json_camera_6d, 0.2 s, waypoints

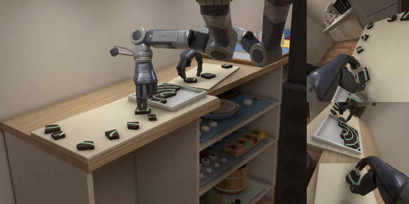R 161 -118 1758, 2 94 33, -92 14 -37, 55, tips 15 12 124, 24 82 126, 7 82 126, -10 40 66, -21 39 60. L -41 4 1433, 3 95 32, -8 -31 95, 52, tips 15 -13 124, 24 -80 126, 6 -80 125, -10 -40 66, -21 -39 60. Base. Camera 532, -4 -94 -34
{"right": {"position": [0.161, -0.118, 1.758], "rotation": [0.393, 0.300, -0.869, -0.919, 0.144, -0.366], "gripper": 0.055, "thumb": [0.015, 0.012, 0.124], "index": [0.024, 0.082, 0.126], "middle": [0.007, 0.082, 0.126], "ring": [-0.010, 0.040, 0.066], "little": [-0.021, 0.039, 0.060]}, "left": {"position": [-0.041, 0.004, 1.433], "rotation": [-0.996, 0.058, -0.065, -0.080, -0.312, 0.947], "gripper": 0.052, "thumb": [0.015, -0.013, 0.124], "index": [0.024, -0.080, 0.126], "middle": [0.006, -0.080, 0.125], "ring": [-0.010, -0.040, 0.066], "little": [-0.021, -0.039, 0.060]}, "base": [0.000, 0.000, 0.000]}

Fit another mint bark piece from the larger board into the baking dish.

{"right": {"position": [0.161, -0.118, 1.758], "rotation": [0.393, 0.300, -0.869, -0.919, 0.145, -0.366], "gripper": 0.055, "thumb": [0.015, 0.011, 0.124], "index": [0.024, 0.082, 0.126], "middle": [0.007, 0.082, 0.126], "ring": [-0.010, 0.040, 0.066], "little": [-0.021, 0.039, 0.060]}, "left": {"position": [-0.040, 0.006, 1.434], "rotation": [-0.997, 0.056, -0.060, -0.075, -0.312, 0.947], "gripper": 0.051, "thumb": [0.015, -0.014, 0.124], "index": [0.024, -0.080, 0.126], "middle": [0.006, -0.080, 0.125], "ring": [-0.010, -0.040, 0.066], "little": [-0.021, -0.039, 0.060]}, "base": [0.000, 0.000, 0.000]}
